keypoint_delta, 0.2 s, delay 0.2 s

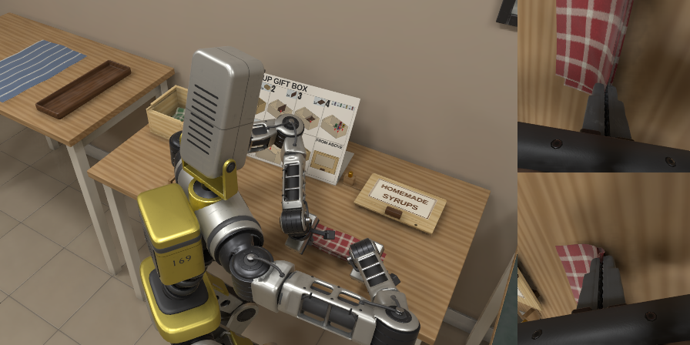R 310 1125 837, 27 87 42, -47 50 -73, 2. L 147 1123 939, 28 87 42, -47 50 -73, 2. Base. Camera 1150, 0 67 74, 100 0 0

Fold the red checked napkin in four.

R501500500506494509493508489 L501500500491507491504493511 B500500500
